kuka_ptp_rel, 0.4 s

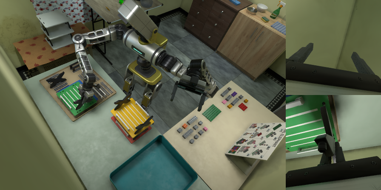R joints 82 33 -103 97 55 -67 81, 523 -128 137, 42 -4 -91, 9 100 0, 12. L joints 145 92 -87 116 -117 80 -146, 393 490 652, 93 34 -17, -34 94 0, 110. Torso joints 477. Base. Camera 875 558 1268, -51 -30 -81, -64 76 12

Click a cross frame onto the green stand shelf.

R: PTP_REL {A1 -2.02, A2 -0.64, A3 -0.50, A4 -1.75, A5 -1.78, A6 1.56, A7 0.26}
R: GRIP(0.0)
